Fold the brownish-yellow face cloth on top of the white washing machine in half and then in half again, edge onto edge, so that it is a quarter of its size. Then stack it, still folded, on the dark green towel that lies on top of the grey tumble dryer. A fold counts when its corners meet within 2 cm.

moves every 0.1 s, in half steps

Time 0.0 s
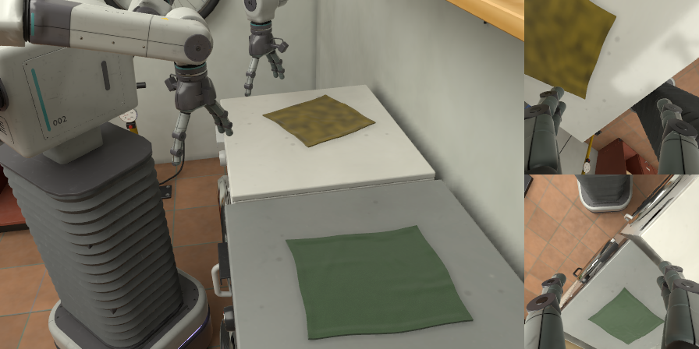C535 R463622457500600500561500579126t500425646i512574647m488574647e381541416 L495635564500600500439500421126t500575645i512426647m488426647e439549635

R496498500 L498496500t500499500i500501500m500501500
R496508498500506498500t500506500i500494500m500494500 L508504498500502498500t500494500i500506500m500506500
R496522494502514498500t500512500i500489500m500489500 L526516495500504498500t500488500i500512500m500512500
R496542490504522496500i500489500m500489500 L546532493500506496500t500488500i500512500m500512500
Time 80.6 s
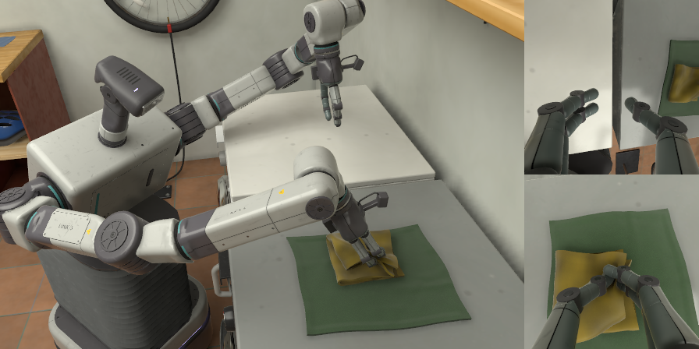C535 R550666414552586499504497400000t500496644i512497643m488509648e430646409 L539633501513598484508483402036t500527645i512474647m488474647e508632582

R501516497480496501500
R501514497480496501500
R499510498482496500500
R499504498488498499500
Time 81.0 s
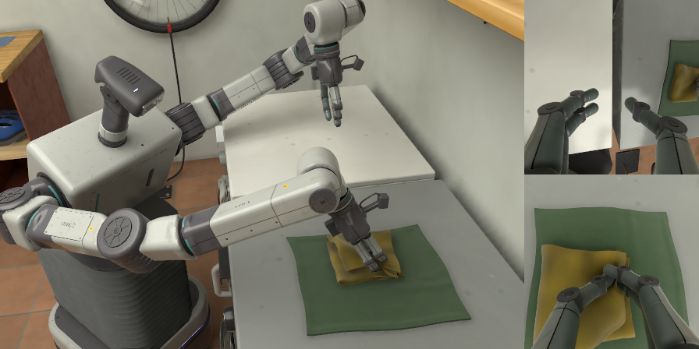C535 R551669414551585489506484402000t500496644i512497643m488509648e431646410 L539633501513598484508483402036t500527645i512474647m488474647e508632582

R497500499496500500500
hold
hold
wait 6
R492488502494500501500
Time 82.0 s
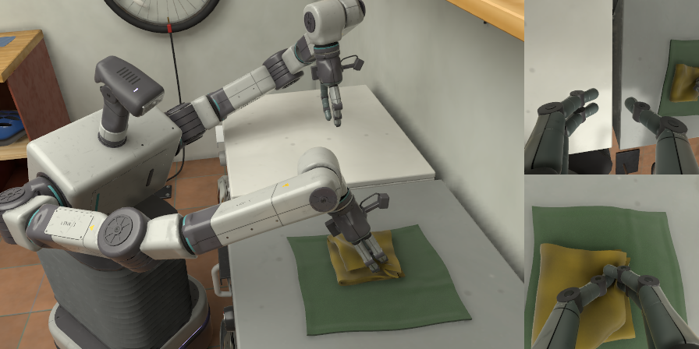C535 R551669414550586488506483402000t500496644i512497643m488509648e431646411 L539633501513598484508483402036t500527645i512474647m488474647e508632582

R489480505490500503500
R488470511486500503500
R486468512482498505500
R481468512483498506500
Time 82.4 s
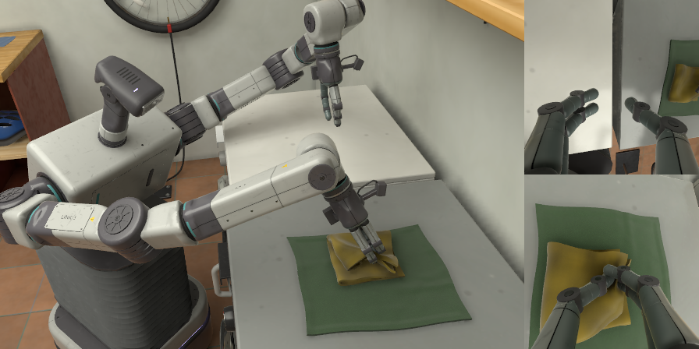C535 R549664415548585479508472404000t500496644i512497643m488509648e431642413 L539633501513598484508483402036t500527645i512474647m488474647e508632582

R478468509484500508500
R475470508484500508500
R475474508484500508500
R477478507486500507500
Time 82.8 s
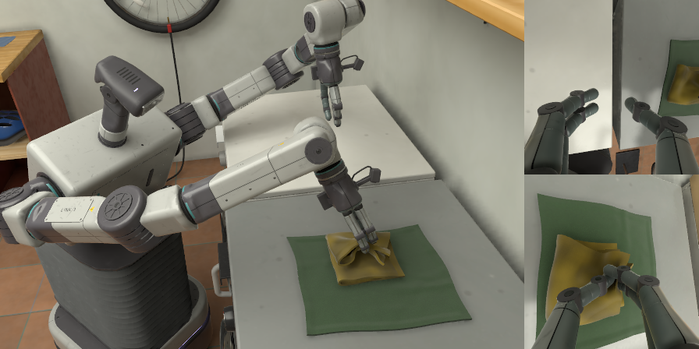C535 R545659417543585470510463408000t500497644i512497643m488509648e431638416 L539633501513598484508483402036t500527645i512474647m488474647e508632582

R479482508489500505500
R486488503
R491492500498500501500
hold
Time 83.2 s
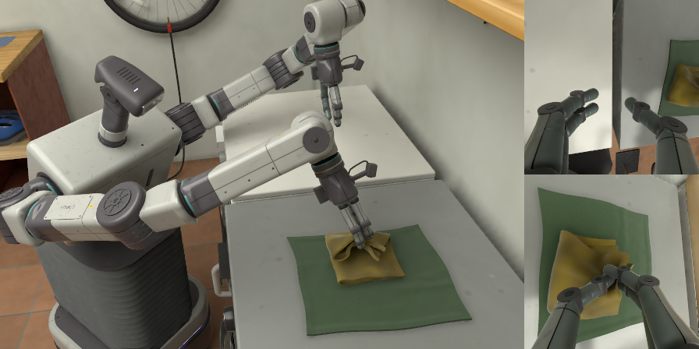C535 R543657418541585467510460409000t500497644i512497643m488509648e431636417 L539633501513598484508483402036t500527645i512474647m488474647e508632582

hold
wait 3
R500496504499498498500
R505492511496496496500
R511490517493496495500
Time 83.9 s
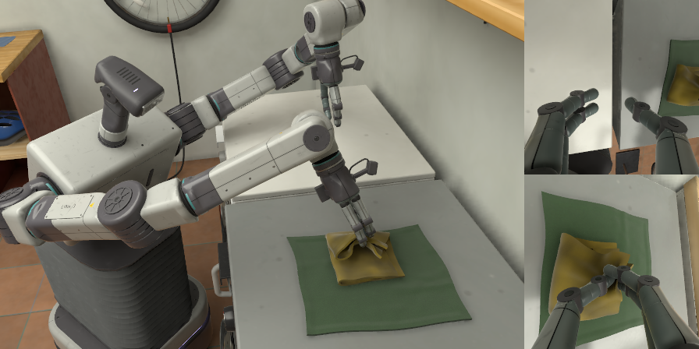C535 R545656419543584466511458410000t500497644i512497643m488509648e431636417 L539633501513598484508483402036t500527645i512474647m488474647e508632582

R512490519493496495500
R513496516494494496500
R509502509494494496500
R501512497494496496500
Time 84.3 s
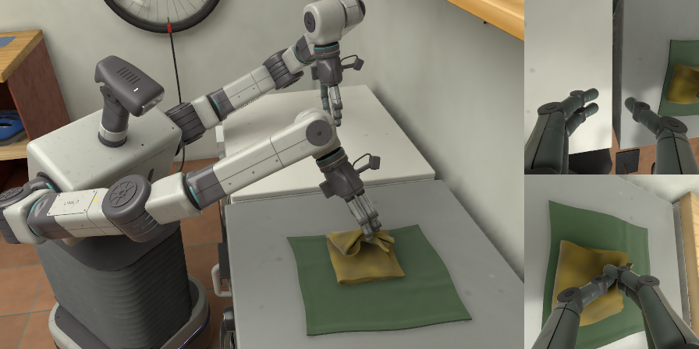C535 R548657422546581464513453413000t500497644i512497643m488509648e433635421 L539633501513598484508483402036t500527645i512474647m488474647e508632582

R496518488
R492520484497500499500
R492518484497500499500
R492518488496500500500
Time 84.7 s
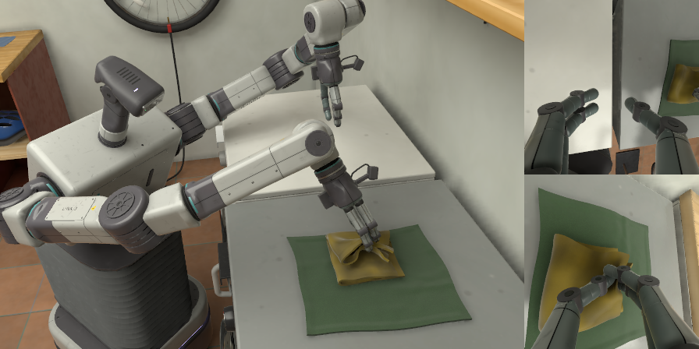C535 R547661419547580462513451414000t500497644i512497643m488509648e432638416 L539633501513598484508483402036t500527645i512474647m488474647e508632582

R493514490
hold
hold
hold
hold
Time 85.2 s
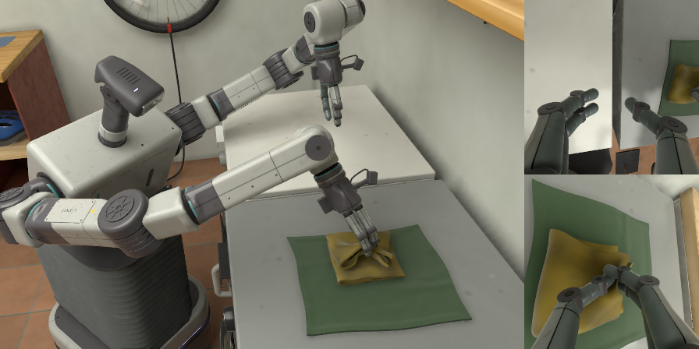C535 R547663418547580461513450414000t500497644i512497643m488509648e431639415 L539633501513598484508483402036t500527645i512474647m488474647e508632582

R499504498502500499500
R504510494504500498500
R507516492508498498500
R507516492511498499500
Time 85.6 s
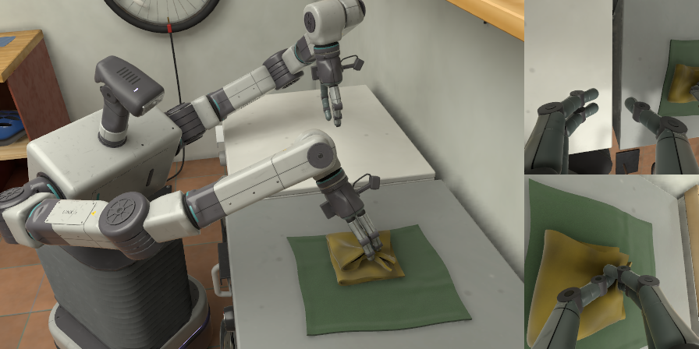C535 R549666417547581465513454412000t500497644i512497643m488509648e432641415 L539633501513598484508483402036t500527645i512474647m488474647e508632582

R507516492518500500500
R507512492524500499500
R507510492526500498500
R504510491521500498500
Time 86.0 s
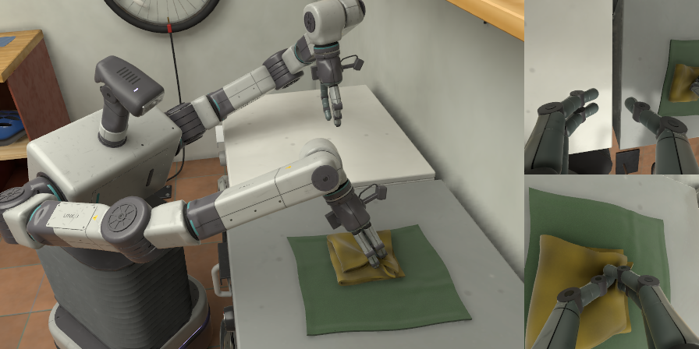C535 R551669415548585478513468406000t500497644i512497643m488509648e432643414 L539633501513598484508483402036t500527645i512474647m488474647e508632582

hold
hold
R496496500502500499500
hold
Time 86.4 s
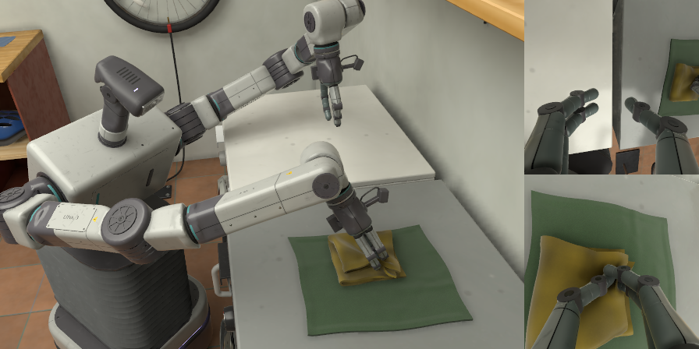C535 R551669415548585480512471405000t500497644i512497643m488509648e432644414 L539633501513598484508483402036t500527645i512474647m488474647e508632582

hold
R496496497t500526482i500485490
R497492495t500516489i500495495m500482490
R499490494t500495498i500513501m500501496
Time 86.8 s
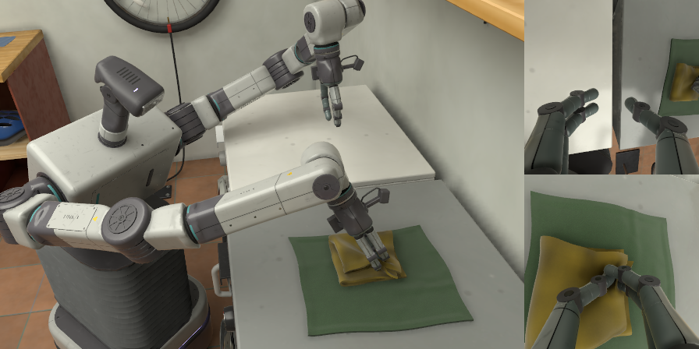C535 R552669414548585481512471405000t500496644i512499643m488510648e432643415 L539633501513598484508483402036t500527645i512474647m488474647e508632582

R498492492t500479502i500526503m500514499
R498492492t500476502m500516499
R497492490t500476503i500519503m500516500
R496492493m500507500
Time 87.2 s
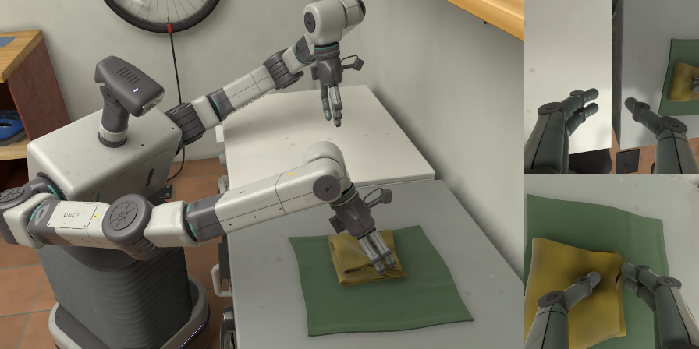C535 R552668412548585481512471405034t500473645i512523646m488525646e432642416 L539633501513598484508483402036t500527645i512474647m488474647e508632582

R495492494
R495492494
R495492491t500499500m500499500
R495494491t500501500
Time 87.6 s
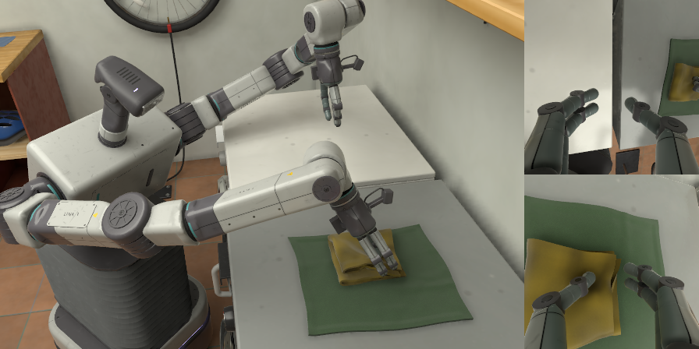C535 R552667411548585481513471405040t500468646i512525647m488526646e432642416 L539633501513598484508483402036t500527645i512474647m488474647e508632582

R495494491t500503500
R496492493t500505500
R496490493
R493486495t500503500
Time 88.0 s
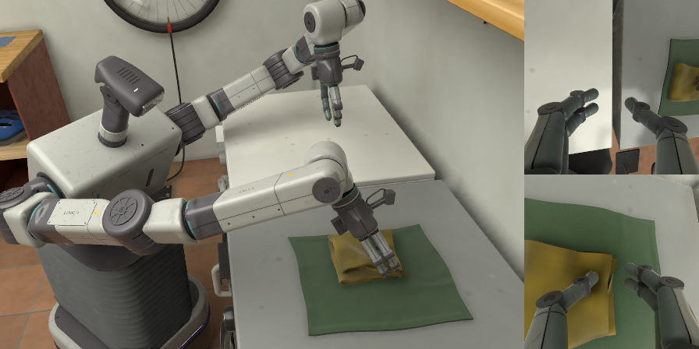C535 R553666409548585481513471405035t500473645i512525647m488525646e433641417 L539633501513598484508483402036t500527645i512474647m488474647e508632582

R492478497499500498500
R489466496500500496500
R487456496502500495500
R475452490507502496500
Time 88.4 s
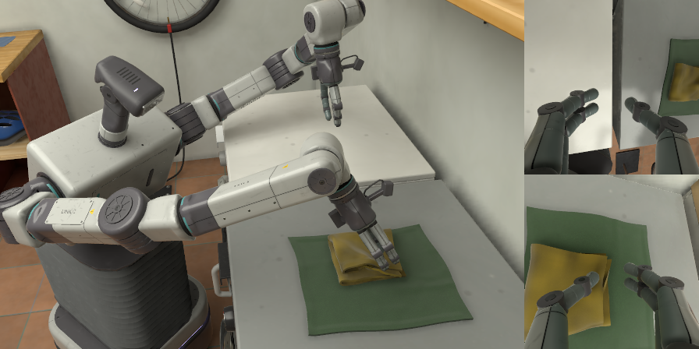C535 R551659409550584481512472405034t500474645i512525647m488525646e432638416 L539633501513598484508483402036t500527645i512474647m488474647e508632582

R461450486512506496500
R450452481515508499500
R444456477518508500500e480508456
R448462482516506501500
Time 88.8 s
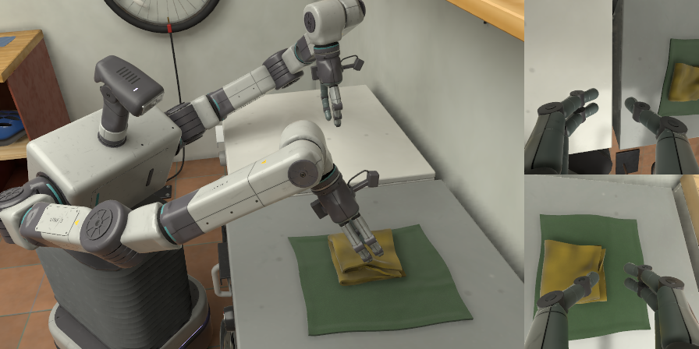C535 R543651406551585486507480402034t500474645i512525647m488525646e426638406 L539633501513598484508483402036t500527645i512474647m488474647e508632582

R460472487513506500500
R477484494
hold
hold
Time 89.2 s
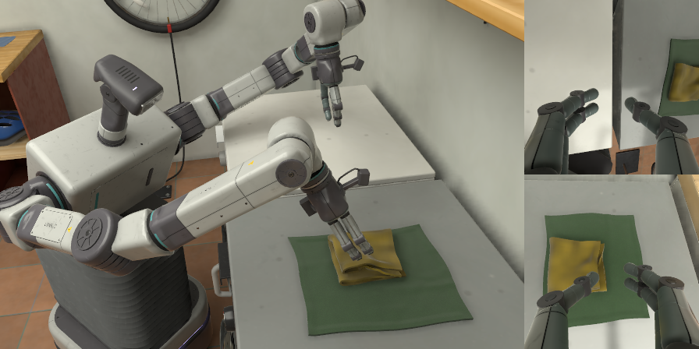C535 R538648404551586490504486401034t500474645i512525647m488525646e424639402 L539634501513598484508483402036t500527645i512474647m488474647e508632583

hold
R513510507507504496500
R531524516513508491500
R545536522518512486500
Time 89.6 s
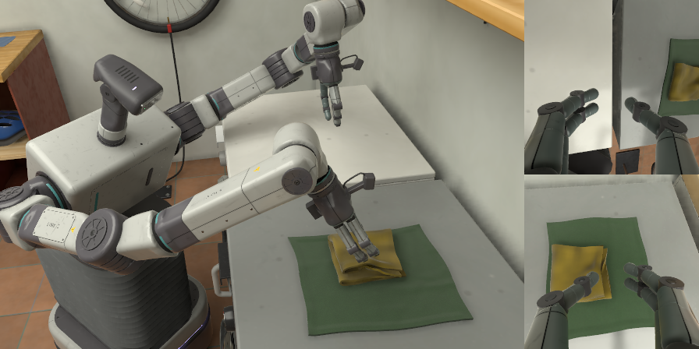C535 R543651406553584493500492400034t500474645i512525647m488525646e425640403 L539633501513598484508483402036t500527645i512474647m488474647e508632583

R550536524520514486500
R549534522520514486500
R545534522517512485500
R539534520515512486500
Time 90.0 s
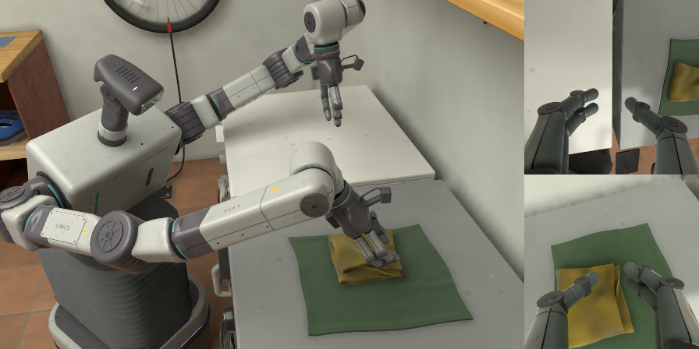C535 R554659411561579498491505401034t500474645i512525647m488525646e429645408 L539633501513598484508483402036t500527645i512474647m488474647e508632583

R533534517514510488500
R523534511
R513532507503502496500
R504524503
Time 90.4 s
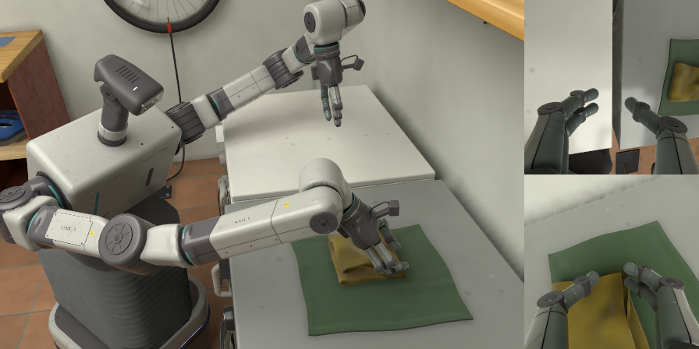C535 R559666412564577500487511401034t500474645i512525647m488525646e431649410 L539633501513598484508483402036t500527645i512474647m488474647e508632583

R499514503
R498504501
R500500500
R501498502
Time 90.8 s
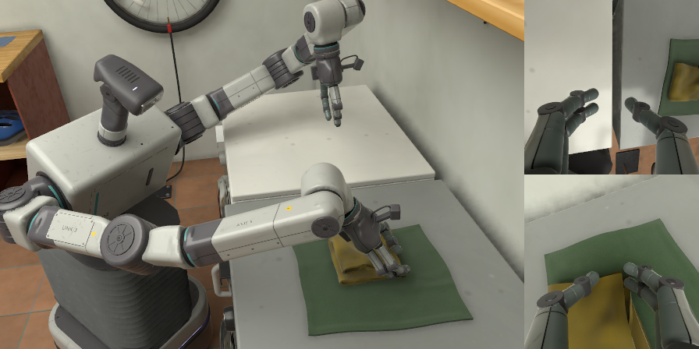C535 R560668413564576500487510401034t500474645i512525647m488525646e431649411 L539633501513598484508483402036t500527645i512474647m488474647e508632583

R502496504
R501496502
R500494500
R498496501
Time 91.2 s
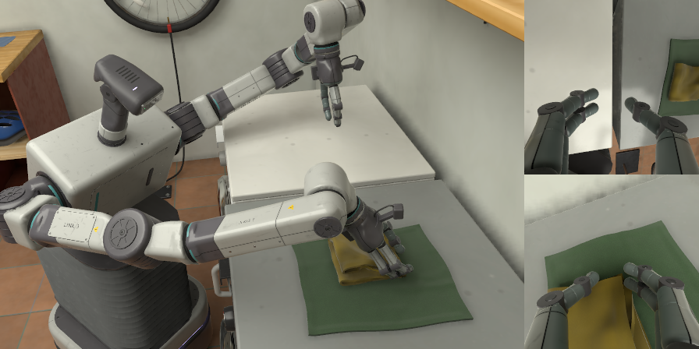C535 R562668413564576500487510401034t500474645i512525647m488525646e432648414 L539633501513598484508483402036t500527645i512474647m488474647e508632583

hold
hold
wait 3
R491498500
hold
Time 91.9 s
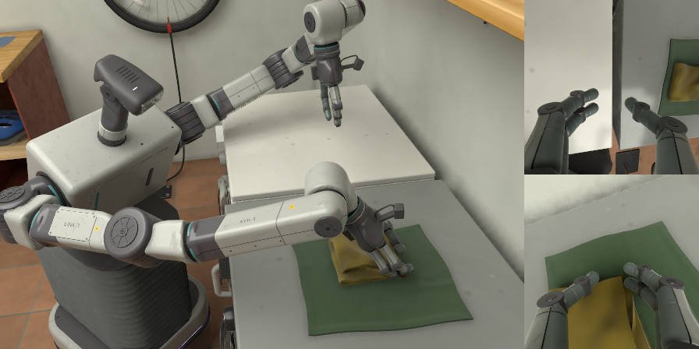C535 R562668413565576500487510401034t500474645i512525647m488525646e432648414 L539633501513598484508483402036t500527645i512474647m488474647e508632583

hold
hold
hold
R494498501
R496500500
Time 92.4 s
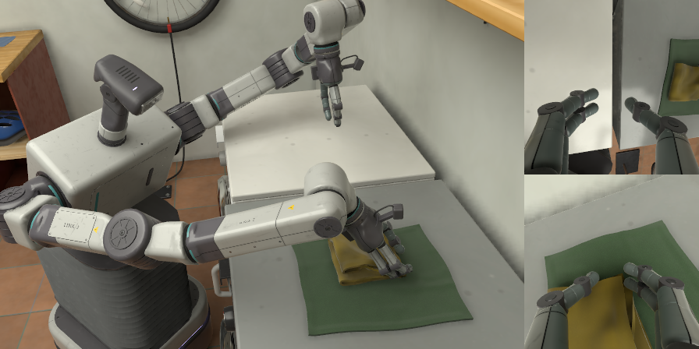C535 R562668413565576500487510401034t500474645i512525647m488525646e432648413 L539633501513598484508483402036t500527645i512474647m488474647e508632583

R497500499
R500496500
R501496502
hold
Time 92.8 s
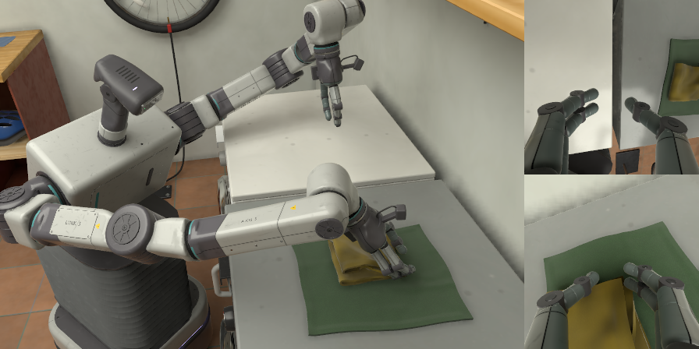C535 R563668413564576500487510401034t500474645i512525647m488525646e433647416 L539633501513598484508483402036t500527645i512474647m488474647e508632583

hold
hold
R493494499
R493492499
R494488501
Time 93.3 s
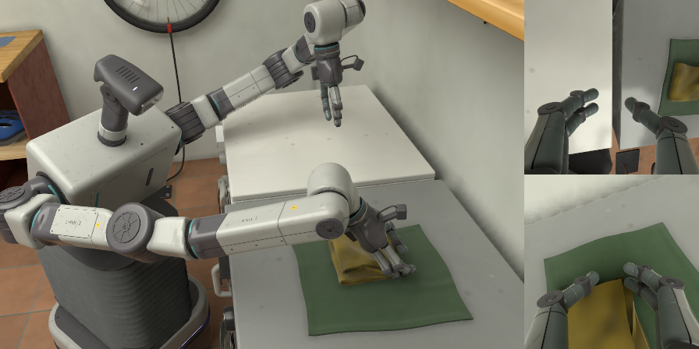C535 R563668413564576500487510401034t500474645i512525647m488525646e433647416 L539633501513598484508483402036t500527645i512474647m488474647e508632582

R493484499
R490474498
R485466492
R475464481
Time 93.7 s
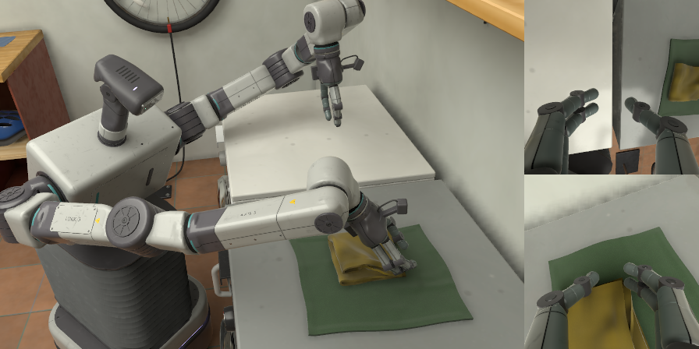C535 R563664412564576500487510401034t500474645i512525647m488525646e433644417 L539633501513598484508483402036t500527645i512474647m488474647e508632583

R466464468
R459468456500498504500
R454470449498496510500
R450470445498496510500
